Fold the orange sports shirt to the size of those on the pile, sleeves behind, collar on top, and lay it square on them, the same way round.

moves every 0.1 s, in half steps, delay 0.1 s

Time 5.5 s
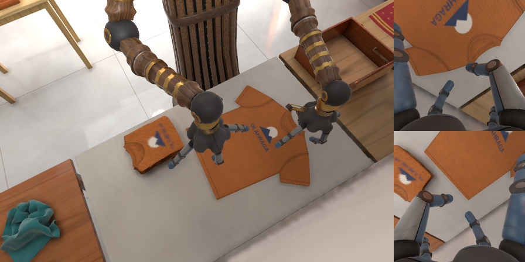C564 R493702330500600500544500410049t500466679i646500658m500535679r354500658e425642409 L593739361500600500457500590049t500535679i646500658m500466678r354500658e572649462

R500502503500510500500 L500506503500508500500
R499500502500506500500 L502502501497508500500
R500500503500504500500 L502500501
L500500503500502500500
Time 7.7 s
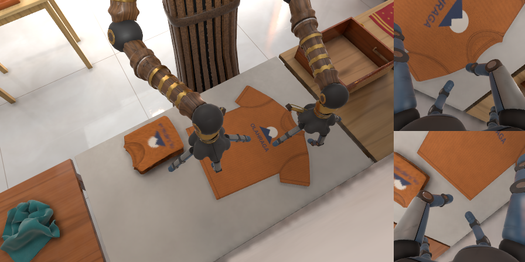C564 R493712327500600501536501407050t500466679i646500658m500535679r354500658e428642408 L593744361500600500464500593049t500535679i646500658m500466678r354500658e572648461

R502538491497498500500e505492486 L502514504
R500542490e505492484 L502516504
R500544490 L502516504
R501544488 L500516503
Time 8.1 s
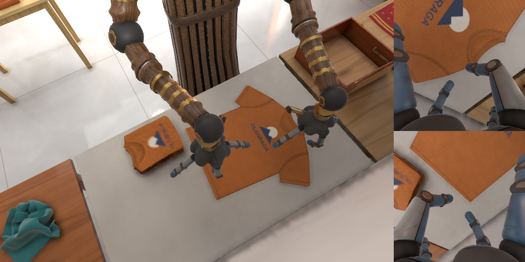C564 R493721324499600500537500407050t500466679i646500658m500535679r354500658e429641406 L594747361500600500463500593049t500535679i646500658m500466678r354500658e573648460

R502544491498500499500 L502516501
R502546494 L502518504500498500500
R501548496 L503516502
R501546496 L502516501
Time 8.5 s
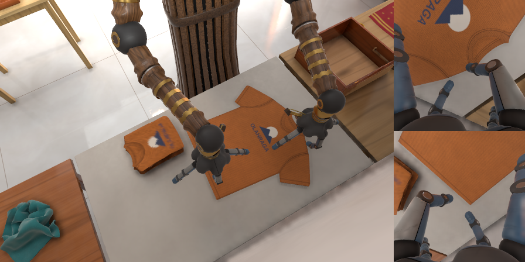C564 R494732321500600500537500407050t500466679i646500658m500535679r354500658e433641404 L594751361500600501463499593049t500535679i646500658m500466678r354500658e573647458

R501546496498498499500 L500516503
R500546497 L500516503
R500544500 L499516504
R500542500 L500514503
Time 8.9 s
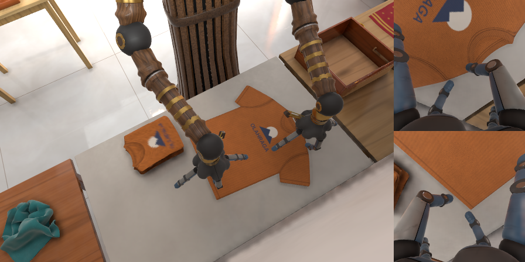C564 R494743320500600500538500407050t500466679i646500658m500535679r354500658e437640402 L594756361500600501463499593049t500535679i646500658m500466678r354500658e574646456

R500540500 L500514503
R502538501 L499512502
R500534503e523486480 L499512502
R500530503e523486480 L500510503
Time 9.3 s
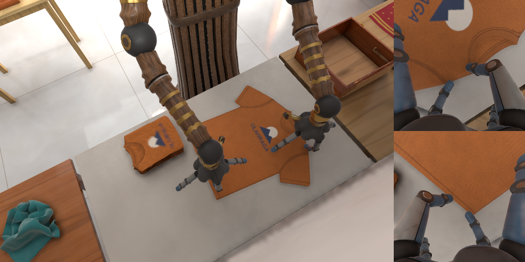C564 R494753320500600500538500407050t500466679i646500658m500535679r354500658e441639399 L594759361500600500463500593049t500535679i646500658m500466678r354500658e574645454

R500528503e526490482 L500508503
R499526504 L500508503
R498518503 L500506503
R500514503 L500504503
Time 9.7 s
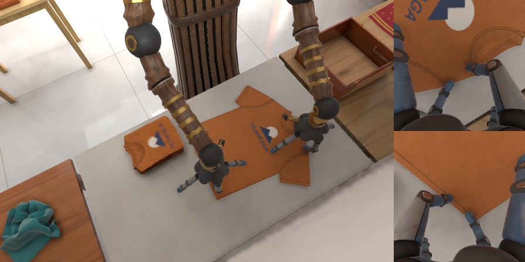C564 R494760320500600500538500407050t500466679i646500658m500535679r354500658e445637397 L594762361500600501463500593049t500535679i646500658m500466678r354500658e574644452

R500508503 L500502503
R499504504 L500500503
hold
hold
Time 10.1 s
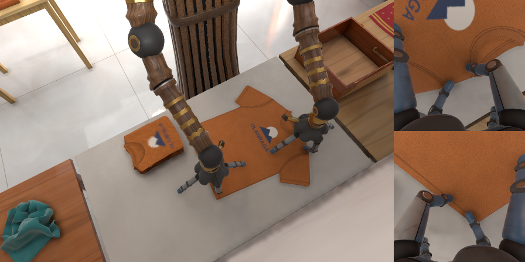C564 R494763319500600500538500407050t500466679i646500658m500535679r354500658e448636396 L594763361500600500463500593049t500535679i646500658m500466678r354500658e574643452

R500498503
hold
hold
R499500504 L500500503
Rt500499501 L500502503
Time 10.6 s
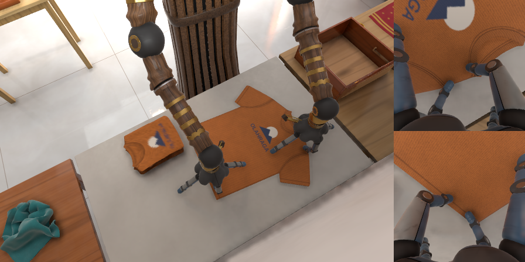C564 R494763319500600500538500407049t500466679i646500658m500535679r354500658e448636396 L594763361500600500463500593049t500535679i646500658m500466678r354500658e574643452

R499502504 L500502503
R499504504 L500504503
hold
Lt500500501m500499501
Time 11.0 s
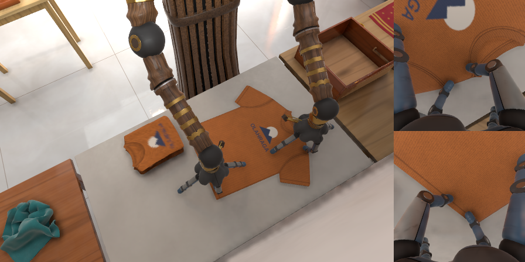C564 R494763319500600499538499407049t500466679i646500658m500535679r354500658e448636395 L594763361500600500463500593049t500535678i646500658m500466678r354500658e575643451

Rt500498500
Lm500498501
Rt500502500m500498500 Lt500498500m500501501
Rt500504500m500496500 Lt500495500m500504500
Lt500495500
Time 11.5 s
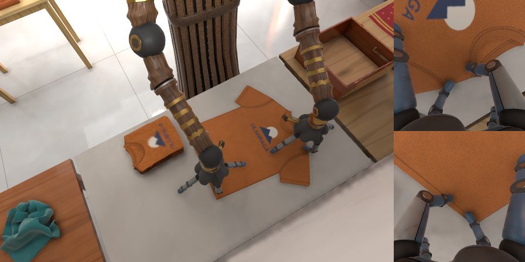C564 R494763319500600499538499407047t500467678i646500658m500534678r354500658e449636395 L594763361500600501463499593047t500534679i646500658m500467679r354500658e575643450

Rt500504500m500496500 Lt500495500m500505500
Rt500504501m500496501 Lt500495500m500504500
Lt500495500m500504500
Rt500504501m500496501 Lt500496500m500504500
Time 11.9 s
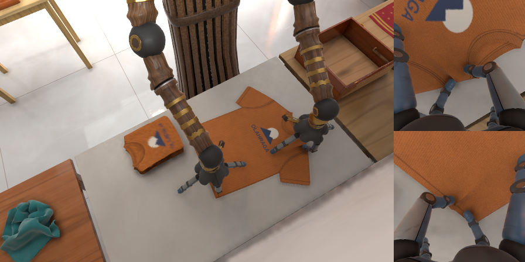C564 R494763319500600500538499407037t500472679i646500658m500529678r354500658e449636395 L594763361500600501463500593035t500527679i646500658m500472678r354500658e575643450

Rt500505500m500495500 Lt500496500m500504500
Rt500505500m500495500 Lt500496500m500504500
Rt500505500m500495500 Lt500496500m500504500
Rt500505500m500496500 Lt500496501m500504501
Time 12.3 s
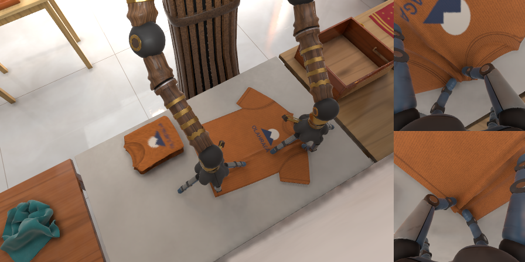C564 R494763319500600500538500407025t500478679i646500658m500523678r354500658e449636395 L594763361500600500463500593025t500521678i646500658m500477678r354500658e575643451

Rt500505500m500496500 Lt500496501m500504501
Rt500505500m500496500 Lt500496500m500504500
Rt500504500 Lt500495500m500505500
Rt500504500m500496501 Lt500495500m500505500
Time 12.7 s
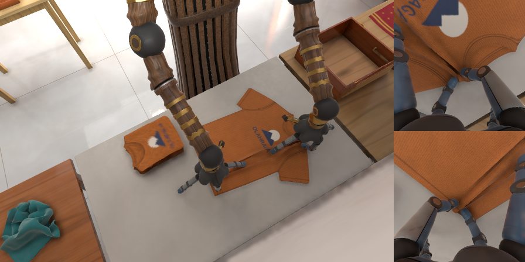C564 R494763319500600500538500407014t500484679i646500658m500518678r354500658e449636395 L594763361500600500463500593015t500516679i646500658m500482679r354500658e575643451

Rt500504500 Lm500504500
Rt500504500m500496500 Lt500496500m500505500
Rt500505500m500495500 Lt500496500m500505500
Rt500505500 Lt500496500
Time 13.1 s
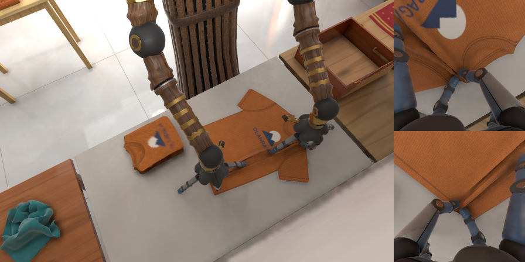C564 R494763319500600499538499407006t500489679i646500658m500514679r354500658e449636395 L594763361500600500463500593004t500511679i646500658m500487679r354500658e575643451

Rt500505500m500496500 Lt500495500m500505500
Rt500503500m500499500 L498506506500498500500t500498499m500502499
Rt500510494i497500502m500486492r503500503 Lt500490494i497500502m500515491r503500502
Rt500519488i493500506m500474483r507500506 Lt500480487i494500505m500528481r507500506
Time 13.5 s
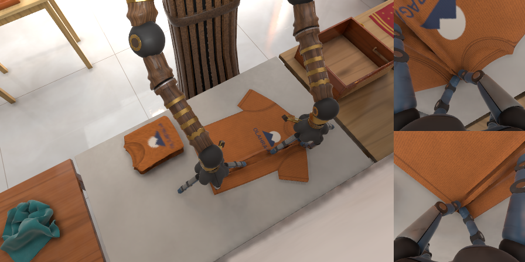C564 R494763319500600499538499407001t500492680i646500658m500512679r354500658e448636395 L594763361500600500462500592001t500509680i646500658m500488680r354500658e575643451

Rt500524483i492500506m500465475r507500506 Lt500475483i492500506m500535474r508500506
Ri492500506r508500506 Li492500506m500535475r508500506
Ri492500506r508500506 Li492500506r508500506
Ri492500505r508500506 Li492500506r508500505
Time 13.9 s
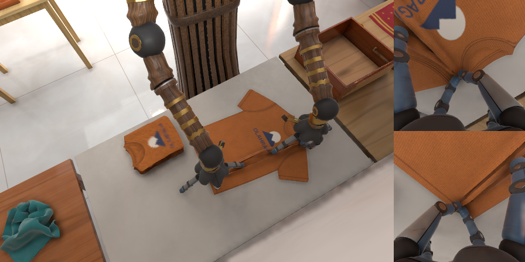C564 R494763319500600499538499407000t500492679i637500665m500511679r363500665e449636395 L594763361500600500462500592000t500508679i637500664m500489679r363500665e575643451

Ri492500505r508500505 Li492500505r508500505
Ri492500505r508500505 Li492500505r508500505
Ri492500505r508500505 Li492500505r508500505
Ri492500505r508500505 Li492500505r508500505
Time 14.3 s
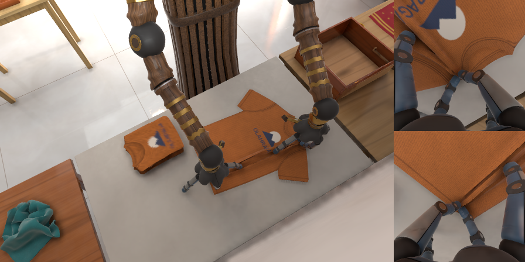C564 R494763319500600499538499407000t500492679i627500671m500511679r372500671e448636395 L594763361500600500462500592000t500509679i628500671m500490679r373500671e575643451

Ri491500504 Li491500505r509500504
Ri492500504r504500502 Lr507500504
Li495500502r506500503
Li496500501
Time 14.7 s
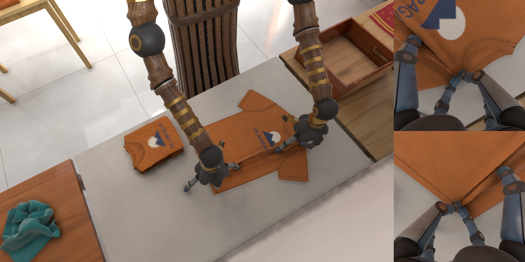C564 R494763319500600499538499407000t500492679i618500676m500511679r379500675e448636395 L594763361500600500462500592000t500509679i619500676m500490679r382500676e575643451

Rr502500500
Rr502500501 Lr501500500
Ri499500500r503500501
Rr503500501
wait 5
R498502503 L501502506
R498498503 L501500506
R499492504 L501494506
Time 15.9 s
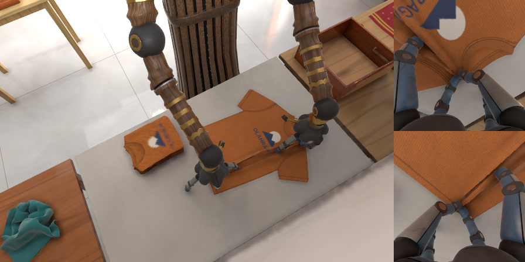C564 R494763319500600499538499407000t500492679i615500677m500511679r384500677e448636395 L594763361500600500462500592000t500509679i615500677m500490679r385500677e575643451

R499486504 L501486506
R499478504 L499478504
R498472503 L499474504
R499470502 L500472503
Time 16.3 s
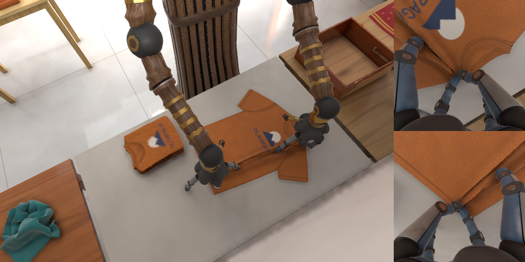C564 R494761319500600500538500407000t500492679i615500677m500511679r384500677e446637397 L594760361500600500462500592000t500509679i615500677m500490679r385500677e574645454

R502470501 L502470501
R503468502 L503470500
R502466501 L503468500500500500500
R503464500497500500500 L504466498497500500500
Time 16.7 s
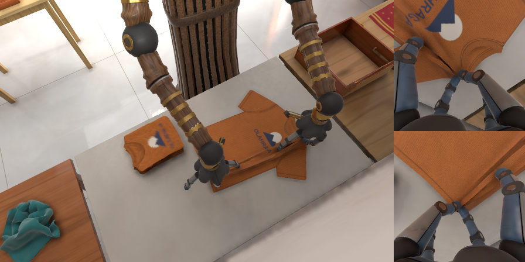C564 R494754319500600499538499407000t500492679i615500677m500511679r384500677e442638399 L595754361500600500462500592000t500509679i615500677m500490679r385500677e573646457

R504464498496500499500 L506464499496500499500
R507464498 L507464498497500498500
R506464495497500498500 L508466496497500498500
R509466494496500499500e490494493 L509468494497500498500
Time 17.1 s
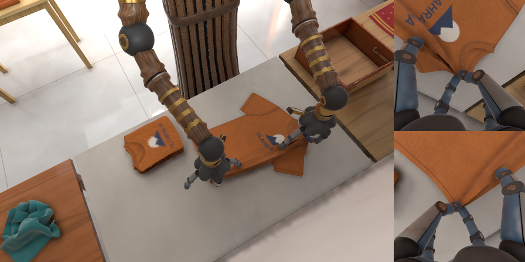C564 R495746318501600497538497407000t500492679i615500677m500511679r384500677e438639401 L595746360501600497462503592000t500509679i615500677m500490679r385500677e573648460

R509468494496500499500 L510468493496500499500
R509470494 L512468494496500499500
R509470494498500499500 L512472494
R510472493497500498500 L509476494498500499500
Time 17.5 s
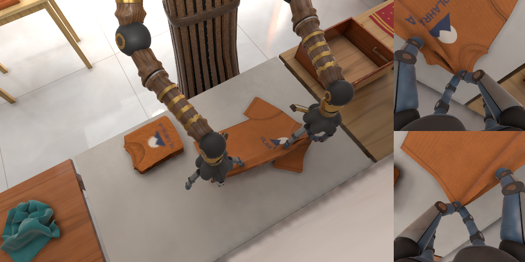C564 R497739316502600495538494408000t500492679i615500677m500511679r384500677e436639401 L598739358502600494462506592000t500509679i615500677m500490679r385500677e573649462

R509476494 L509476494497500498500
R507480498497500500500 L508480496
R507484498 L507484498
R504490498498500499500 L504488498
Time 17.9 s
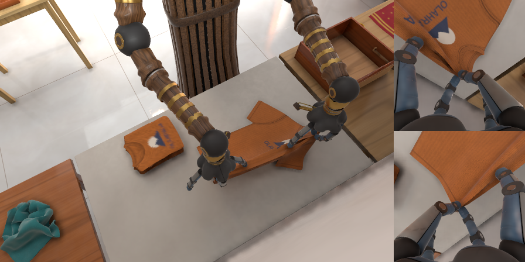C564 R499734315503600493538492408000t500492679i615500677m500511679r384500677e435639401 L600734356503600493462508592000t500509679i615500677m500490679r385500677e573649462

R503492500 L503492500498500499500
hold
L500498503
hold
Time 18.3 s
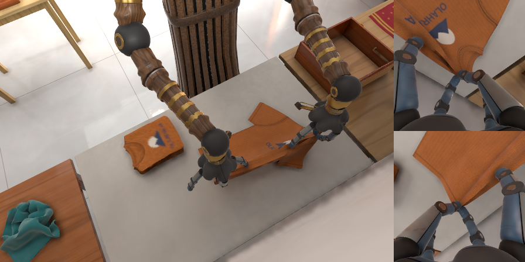C564 R500733314503600492537491408000t500492679i615500677m500511679r384500677e435639401 L600733355504600492462509592000t500509679i615500677m500490679r385500677e573649462

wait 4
R500496500 L502498501
R501494498 L503496500
R504492498497498500500 L504492498497498500500
R505490496 L504490498
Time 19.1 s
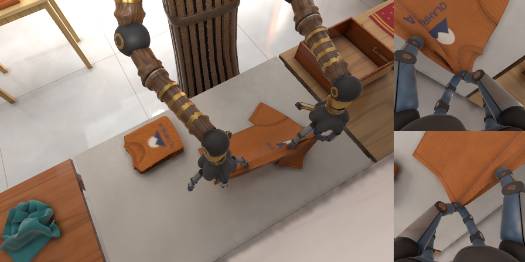C564 R500732313503600492538491408000t500492679i615500677m500511679r384500677e436639400 L601732355504600492462509592000t500509679i615500677m500490679r385500677e573649462

R508488493498498499500 L507488498
R510486490497498498500 L509486494497500498500
R511482488 L509484492
R512480487496500499500 L509480492496498499500
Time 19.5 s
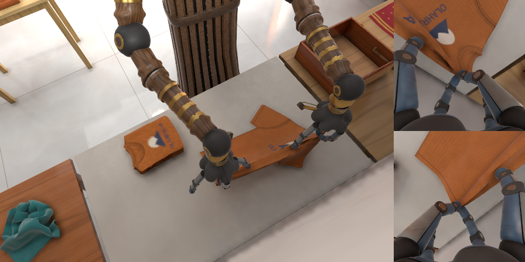C564 R502730311504599490539489409000t500492679i615500677m500511679r384500677e436638399 L602730353505599490461511592000t500509679i615500677m500490679r385500677e574649462

R514478485494498498500 L512478491494498498500
R514476485494498498500 L512478491494498498500
R515474484494498498500 L513474490494498498500
R516472482495498496500 L514472488495498496500
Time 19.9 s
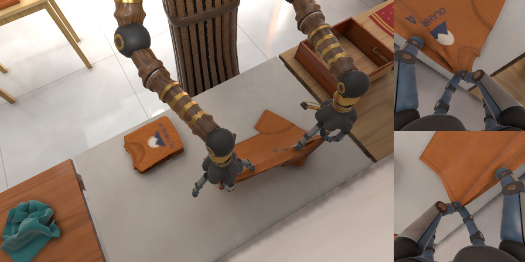C564 R505725307506599486540485409000t500492679i615500677m500511679r384500677e437637397 L605725351506599486460515590000t500509679i615500677m500490679r385500677e574649462

R517470480495498496500 L514472488495498496500
R518470479494498498500e505482476 L515470486494498498500
R518468479492498497500e505482476 L515468486494498498500
R517466480492498497500 L514466488494496498500
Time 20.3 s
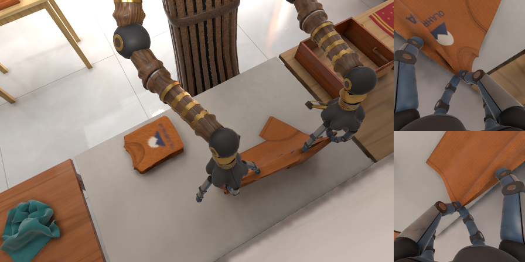C564 R509719301508598482541481411000t500492679i615500677m500511679r384500677e437635394 L608719347508598482459520589000t500509679i615500677m500490679r385500677e575648461

R517464480492496497500 L514466488492496497500
R517462480492496497500 L514466488494498495500
R516462479494498495500 L513464490494498495500
R516462479494498495500 L514460488492498497500
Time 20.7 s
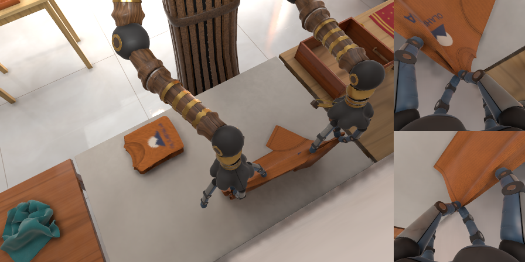C564 R513711296511597477542475413000t500492679i615500677m500511679r384500677e437632392 L611712343511597478458525587000t500509679i615500677m500490679r385500677e575648460

R517462480492498497500 L513462490492498497500
R517460480492498497500 L511460488492498497500
R516458482492498497500 L511462488492498497500
R515458484492498497500 L513460490494498495500
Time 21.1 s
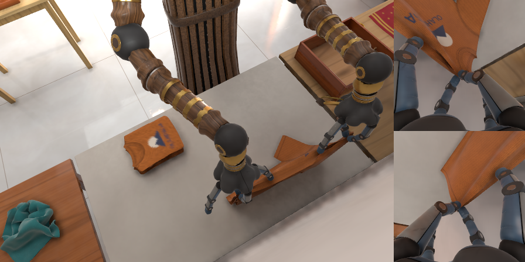C564 R517703291514595473543469415000t500492679i615500677m500511679r384500677e438630389 L614703340514595472457531585000t500508679i615500677m500490679r385500677e576647460

R514460485492498497500e502484481 L512460491494498495500
R514460485494498495500 L510458490492498497500
R512460484494498495500 L509460492494498498500
R512458484492498497500 L509460492495498496500
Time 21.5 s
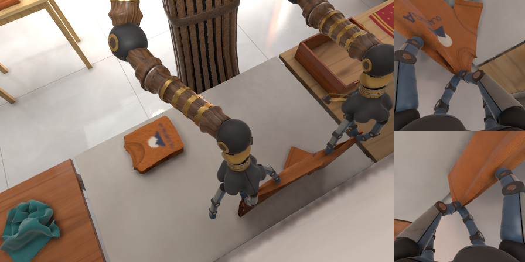C564 R520695287517593468543464417000t500492679i615500677m500511679r384500677e437628387 L616695337517593468457536583000t500508679i615500677m500489679r385500677e576647460

R512458487492498497500 L509460492494498495500
R511460488492498497500 L508460493492498497500
R510462487494498495500 L508462493494498498500
R510462490495498496500 L509462494495498496500
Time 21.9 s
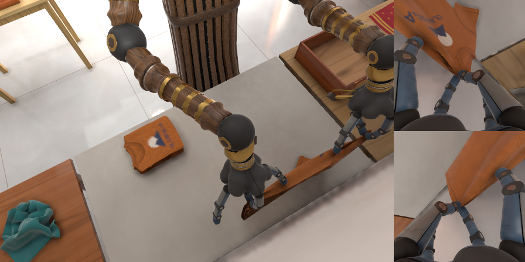C564 R523686283520591464544459420000t500492679i615500677m500511679r384500677e437626385 L618686335519591464457541580000t500508679i615500677m500489679r385500677e576647459

R509464492494498498500 L506464495495498496500
R507464490494498498500 L505466496494498498500
R506466492495500496500e499484484 L505466496494498498500
R508468493495500496500 L506470499495498496500
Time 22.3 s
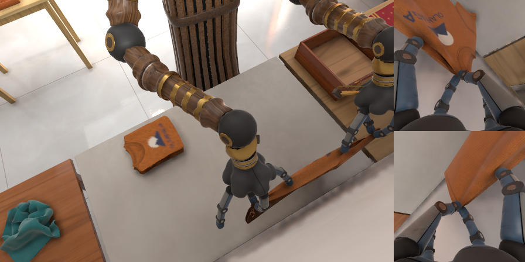C564 R525678280522589461544455422000t500492679i615500677m500511679r384500677e437625383 L620678333522589461456545578000t500508679i615500677m500489679r385500677e577646457

R506472495 L504472498
R505474496496498499500 L503474500497500498500
R505476496496498499500 L503478500496500499500
R504480498497500498500 L503482500496500499500
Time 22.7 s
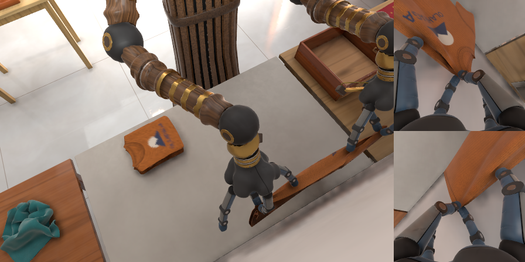C564 R526673278524588458544452424000t500492679i615500677m499511679r384500677e436623382 L621673332524588458457548576000t500508679i615500677m500489679r385500677e577645457

R503482500497500498500 L503482500497498498500
R500486500 L502486501
R500488500 L502490501
R502492501 L502492501t500476484
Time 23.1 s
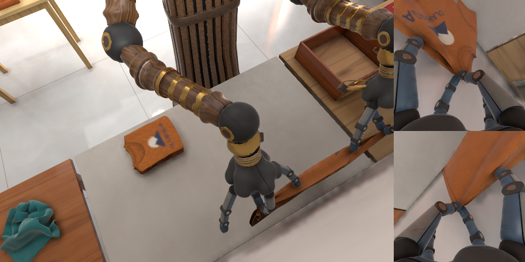C564 R527669277525587457543450425000t500492679i615500677m499511679r384500677e436622381 L621670331525587457457550575000t500508679i615500677m500489680r385500677e577645456

hold
hold
hold
hold
